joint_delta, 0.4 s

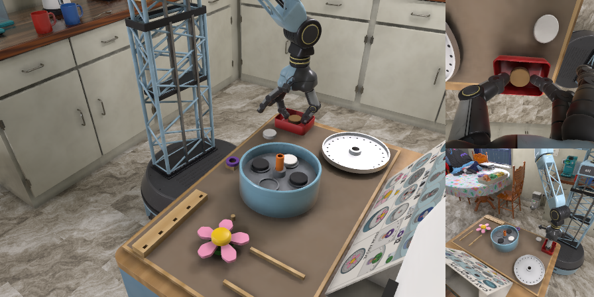R joints 43 80 42 111 82 -41 58, 603 -58 54, 0 0 -100, -99 -16 0, 40, tips 0 -32 176, 30 113 165, 0 31 178, -30 112 168. Torso joints 782. Camera 1179 -950 666, -59 57 -58, 71 70 -4

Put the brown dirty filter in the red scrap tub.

R500500500500500500500502t500499500i500500501m500501500r500501500
